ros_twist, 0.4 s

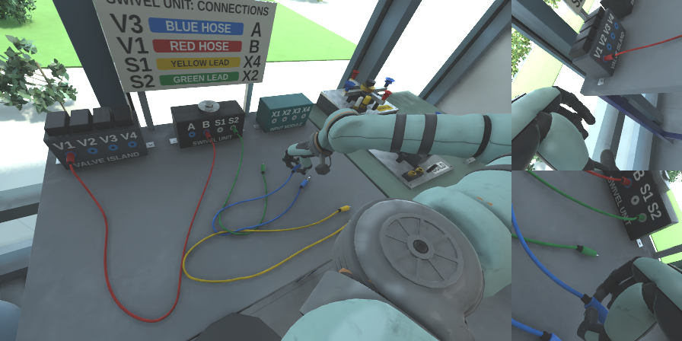R 330 -463 43, -15 -15 -98, 98 8 -16, 1, tips 15 28 90, 16 48 92, 6 36 56. L 623 216 131, 0 0 -100, -55 83 0, 22, tips 14 -15 91, 13 -64 92, 6 -37 62. Base. Head -44 39. Camera 171 -61 459, 40 -54 -74, -68 -72 16

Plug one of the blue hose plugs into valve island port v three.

right_twist: {linear: {x: 0.088, y: 0.151, z: 0.065}, angular: {x: 0.02, y: -0.06, z: 0.46}}
right_gripper: {position: 0.000}
right_thumb: {thumb_x: 0.000, thumb_y: 0.000, thumb_z: 0.000}
right_index: {index_x: 0.000, index_y: 0.000, index_z: 0.000}
right_middle: {middle_x: 0.000, middle_y: 0.000, middle_z: -0.004}
left_twist: {linear: {x: 0.000, y: 0.000, z: 0.000}, angular: {x: 0.00, y: 0.00, z: 0.00}}
left_gripper: {position: 0.022}
left_thumb: {thumb_x: 0.000, thumb_y: 0.000, thumb_z: 0.000}
left_index: {index_x: 0.000, index_y: 0.000, index_z: 0.000}
left_middle: {middle_x: 0.000, middle_y: 0.000, middle_z: 0.000}
cmd_vel: {linear: {x: 0.000, y: 0.000}, angular: {z: 0.000}}
head: {pan: 0.00, tilt: 0.00}
